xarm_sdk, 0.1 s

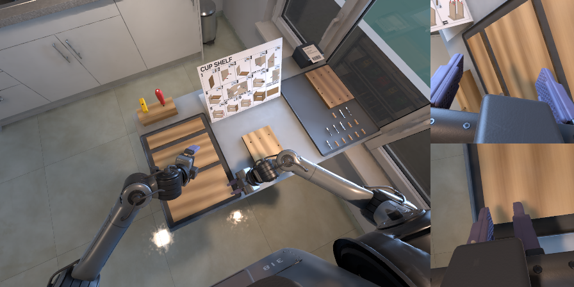R 252 -124 73, 2 60 -80, 100 1 3, 28. L 400 -13 214, 41 -41 -82, -63 52 -57, 94. Base. Camera 209 -21 902, 30 -13 -94, -40 -92 0
right.set_servo_cartesian([251.9, -123.7, 73.0, 178.0, -36.5, 91.7])
right.set_gripper_position(254)
left.set_servo_cartesian([399.8, -12.6, 213.6, -144.9, -2.9, -131.3])
left.set_gripper_position(850)
base.move(0.0, 0.0, 0.0)

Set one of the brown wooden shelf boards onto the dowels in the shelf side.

right.set_servo_cartesian([251.9, -123.4, 73.0, 178.0, -36.5, 91.7])
left.set_servo_cartesian([368.0, 8.6, 186.2, -150.5, 2.6, -150.3])
base.move(0.0, -0.2, 0.0)
